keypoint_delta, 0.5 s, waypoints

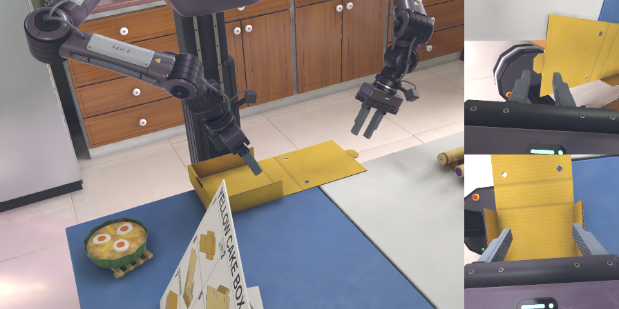R -27 688 1085, 39 91 15, 36 0 -93, 92. L 273 713 1215, -47 87 -18, -81 -50 -31, 34. Base. Camera 1534, -5 53 85, 100 9 0

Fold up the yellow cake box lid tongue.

R500500499501500496498500505 L500500500 B500500500
